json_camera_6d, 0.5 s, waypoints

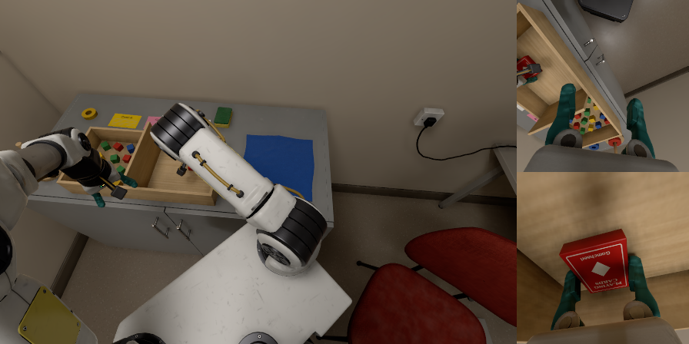R -232 -51 934, 2 28 96, -100 -8 4, 65. L -366 53 621, 0 52 86, -77 55 -33, 72. Camera 804, 0 -52 -86
{"right": {"position": [-0.232, -0.051, 0.934], "rotation": [-0.094, 0.957, -0.275, -0.995, -0.085, 0.044], "gripper": 0.065}, "left": {"position": [-0.366, 0.053, 0.621], "rotation": [0.637, 0.660, -0.398, -0.771, 0.545, -0.330], "gripper": 0.072}}

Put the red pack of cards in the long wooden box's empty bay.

{"right": {"position": [-0.231, -0.050, 0.935], "rotation": [-0.091, 0.957, -0.274, -0.996, -0.083, 0.041], "gripper": 0.072}, "left": {"position": [-0.366, 0.053, 0.619], "rotation": [0.638, 0.660, -0.398, -0.770, 0.545, -0.331], "gripper": 0.072}}
